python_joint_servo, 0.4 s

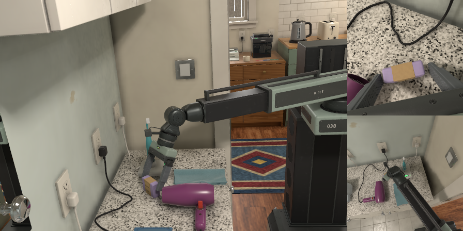R joints 65 243 8 -62 -17, 450 -787 45, 31 -37 -88, -77 -64 0, 96. Torso joints 630. Camera 1523 -555 714, -93 -11 -36, -9 99 -8
arm.servo_j([1.136, 0.243, 0.140, -1.089, -0.299])
arm.gripper.move(0.096)
torso.move(0.630)

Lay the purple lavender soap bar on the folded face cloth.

arm.servo_j([1.133, 0.249, 0.131, -1.110, -0.291])
